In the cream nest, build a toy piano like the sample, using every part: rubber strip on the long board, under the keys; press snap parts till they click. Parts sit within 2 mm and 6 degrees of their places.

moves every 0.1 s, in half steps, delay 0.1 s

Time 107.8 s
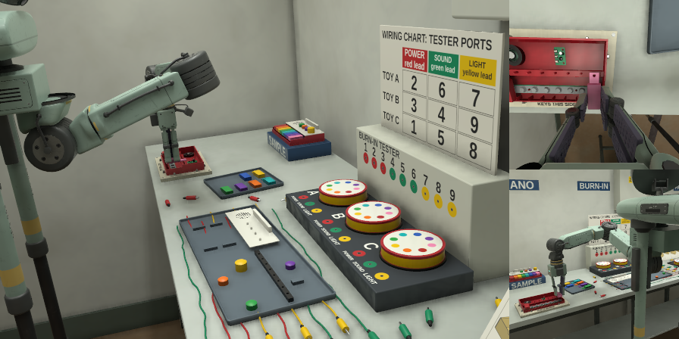C518 R424612646500600500526500404021e462541564

R500504500
hold
hold
hold
hold
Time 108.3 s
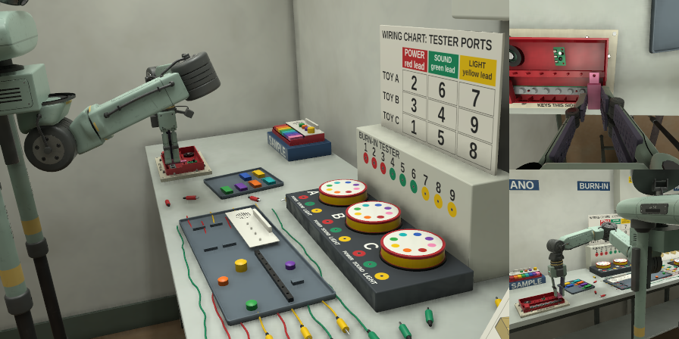C518 R424612646500600500527500404021e462541564

hold
R500504500
R500508500
R500512500
R500514500
R500514500
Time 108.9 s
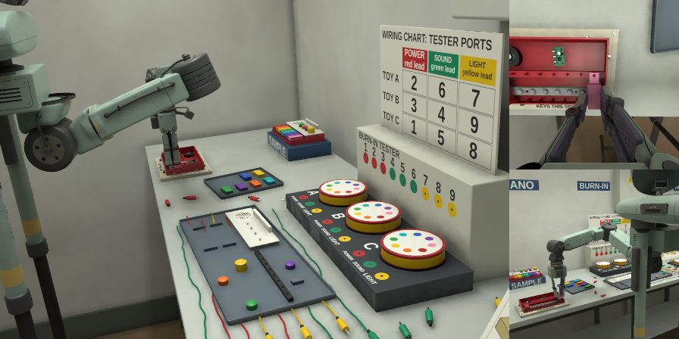C518 R424614646500600500527500404021e462542564

R500512500
R500510500
R500506500
R500504500
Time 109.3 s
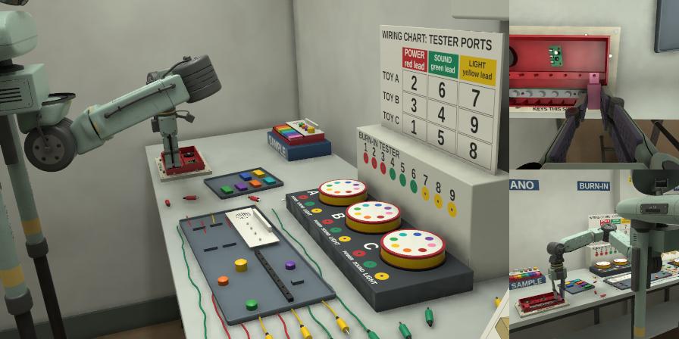C518 R424616646500600500527500404021e462543564

hold
hold
R500502500500500500515
R500502500500500500506
hold
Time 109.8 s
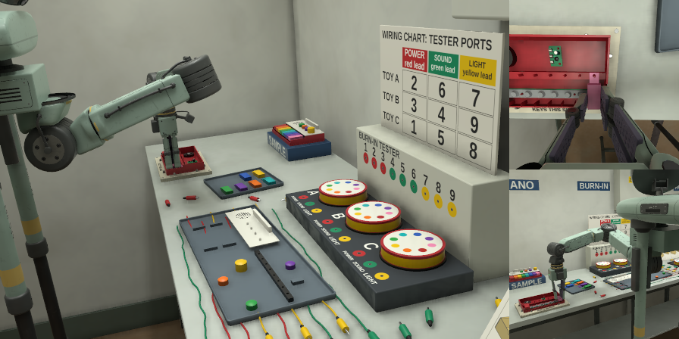C518 R424616646500600501527501404027e462543564

hold
hold
hold
hold
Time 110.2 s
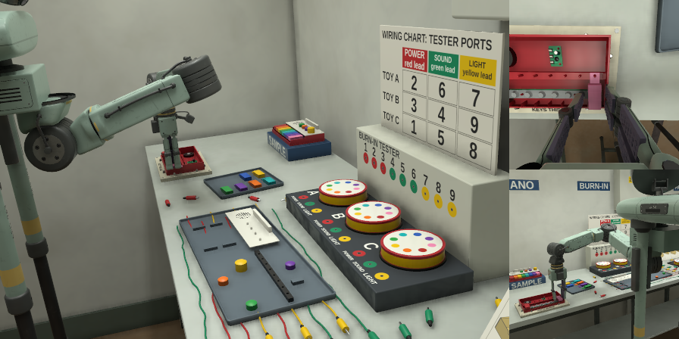C518 R424616646500600500527500404029e462543564

hold
hold
R500490500
R501480498500500500527
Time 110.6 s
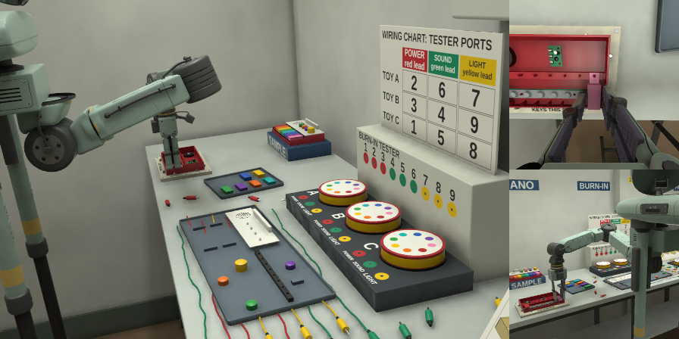C518 R424616646500600500527500404027e462543564

R501478498500498500500
R505486496500492500500
R517494489500476500500
R532498481500456500500
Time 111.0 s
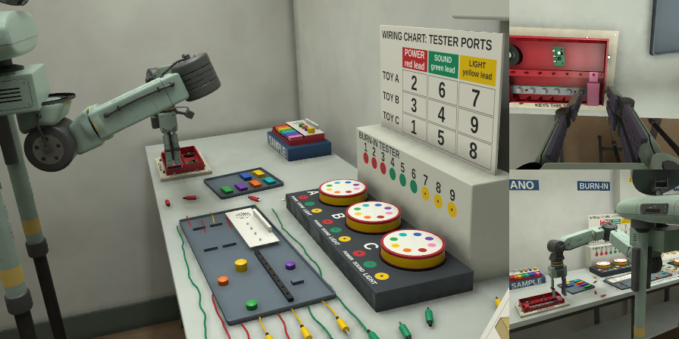C518 R426613645500600501534500406051e462542562

R546500471500436500500
R554500466498422499500
R561500463498412499500
R562500462500410500500
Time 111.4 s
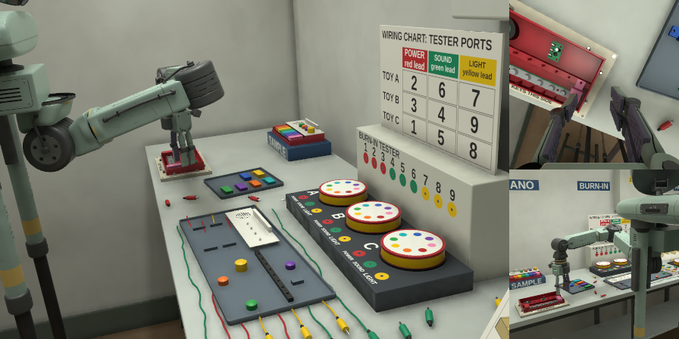C518 R436612638500600500577500436054e465546553

R563500460500410500500
R562500462498410499500e508532448
R562500462498410499500
R562502462500410500500
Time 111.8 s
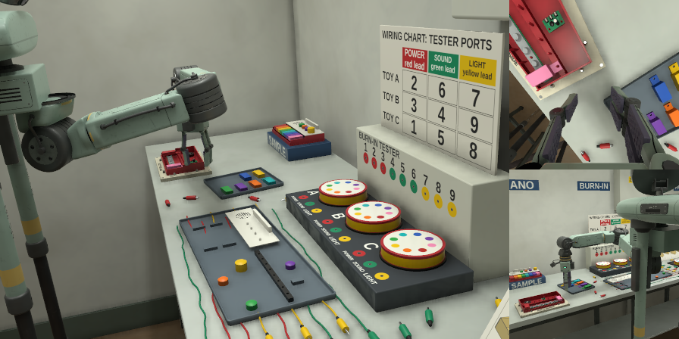C518 R449612630500600500600500494054e467553541

R563500460500408500500
R562500462498410499500
R562500462498410499500
R563500460500410500500
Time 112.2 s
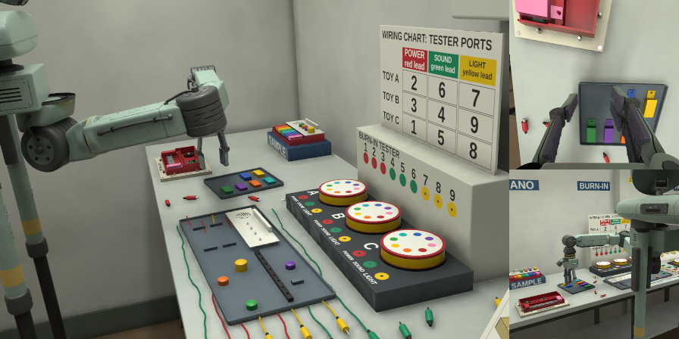C518 R462613622500600500583500555054e467557532

R563500460500408500500
R559500462498410499500
R562500462499410497500
R564500461501410498500
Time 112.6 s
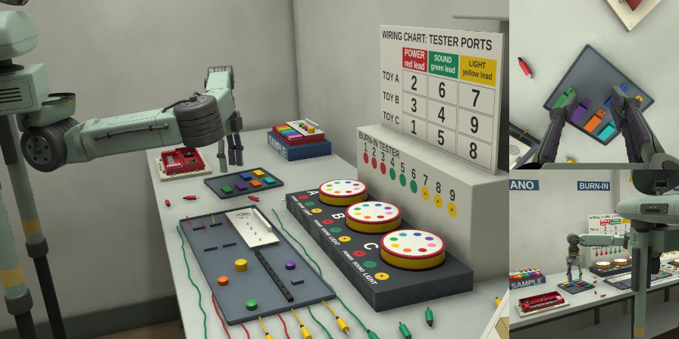C518 R477612613500600500525500597054e466560524

R562502462500412500500
R557500466498416499500
R546500471498430499500
R537504477500446500500
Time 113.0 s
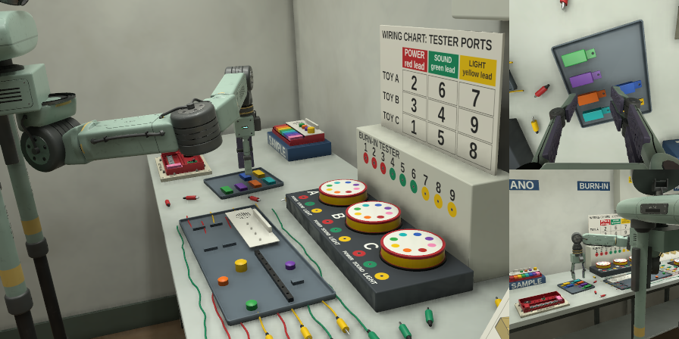C518 R488613606500600500471500596055e465563520

R521512487500468500500
R509518494499486497500
R501514498
R500506500500500500500
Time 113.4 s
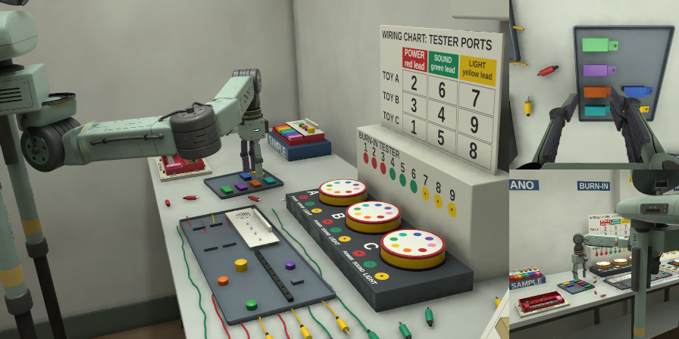C518 R490615605500600500461500592055e464564519

hold
R500500500500500500500
R500500500
hold
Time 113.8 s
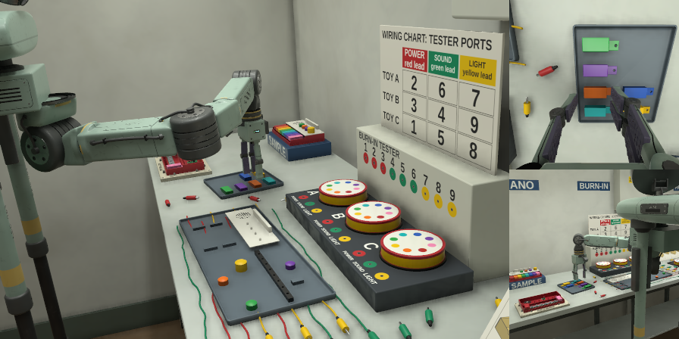C518 R490615605500600500461500592055e464564519

hold
R499510502
R498520503
R498526503
R499524502
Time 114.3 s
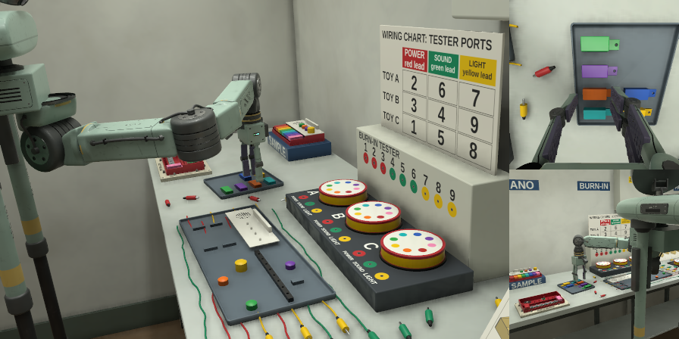C518 R489619606500600500461500592055e465566519

R500518500
R500512500
hold
R500502500
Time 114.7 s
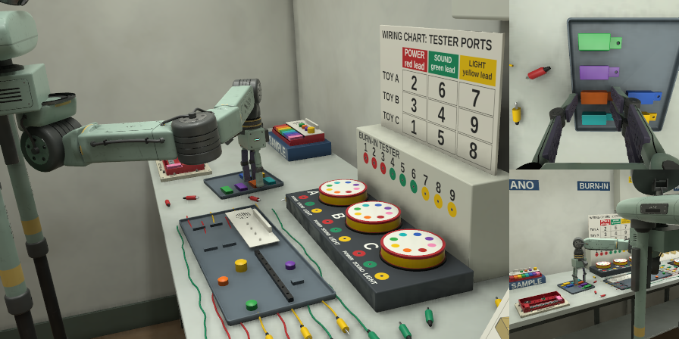C518 R489622606500600500461500592055e465567519

R500500500500500500485
hold
hold
hold
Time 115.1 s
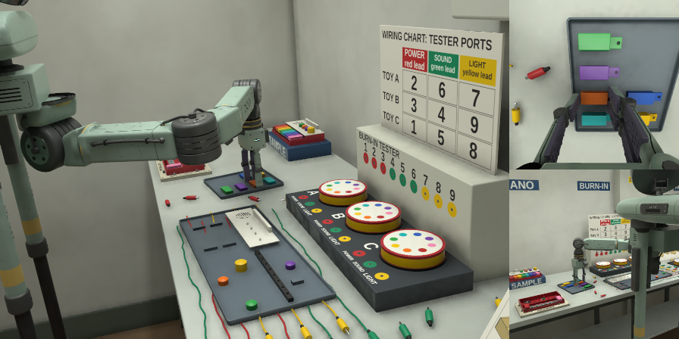C518 R489622606500600500461500592045e465567519

hold
hold
R500500500500500500494
Re500506500
hold
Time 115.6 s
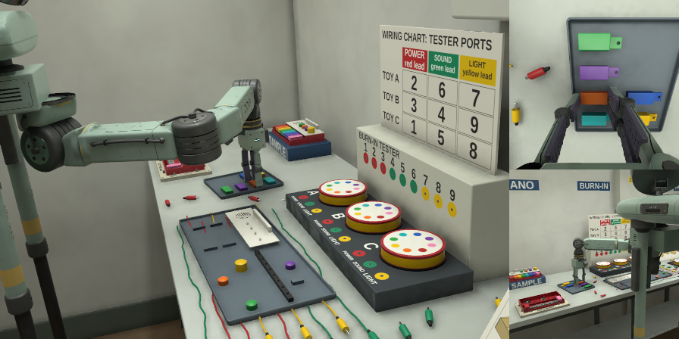C518 R489622606500600500461500592044e465568519

hold
hold
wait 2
R500484500
R500466500
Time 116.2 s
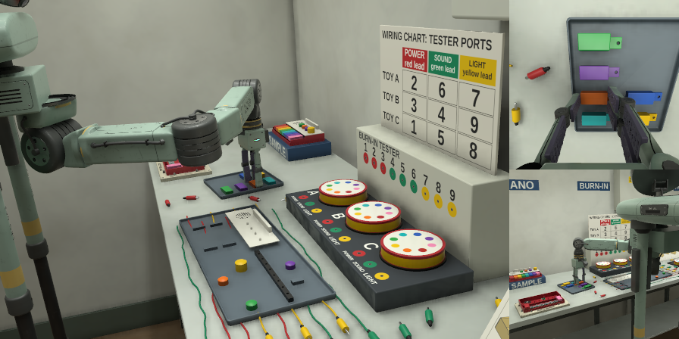C518 R489621606500600500461500592044e465568519

R500454500
R500456500
R500470500
hold
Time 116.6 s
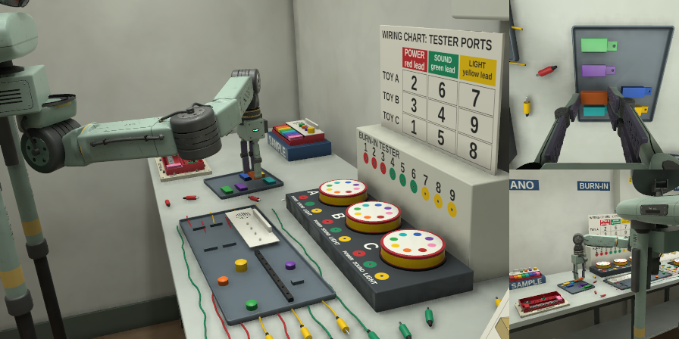C518 R489613606500600500461500592044e465563519

hold
hold
R496494507500504500500
R484488516500510500500
R462488539500524500500
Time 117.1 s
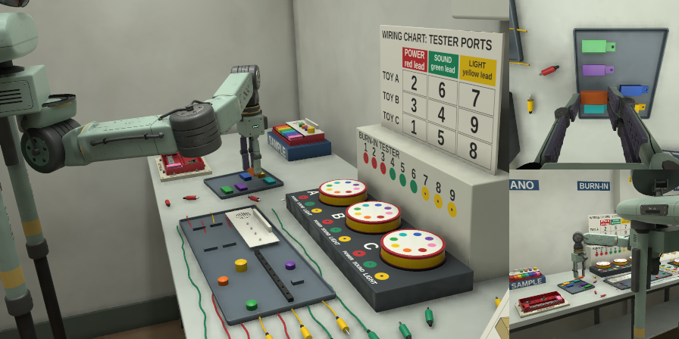C518 R488611607500600500464500593044e465562520

R439496563500540500500
R420500584500554500500
R405500595500562500500
R402500600500564500500e511490592
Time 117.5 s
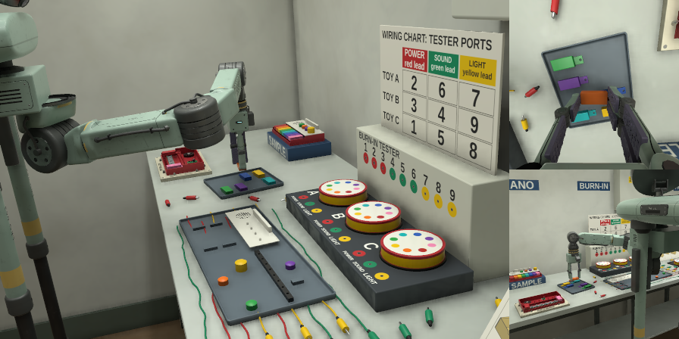C518 R472610623500600499499501600044e467559533

R402500600502564501500e507492598
R402500600502566501500e500492604
R403500599502566501500e492486605
R399500601502568501500e484486614
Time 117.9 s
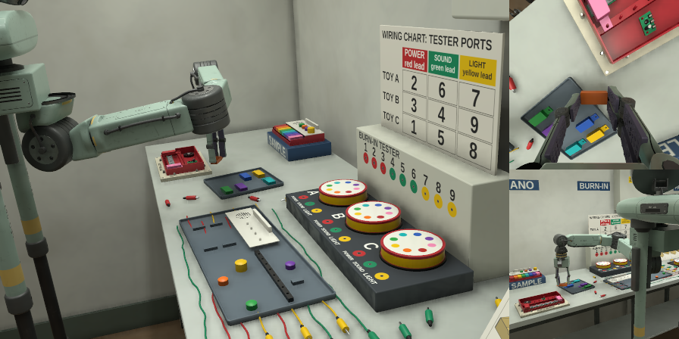C518 R452610643500600499544501590044e467557555

R401500602503568499500
R403500599503566499500
R402500600502566501500
R407498596502564501500
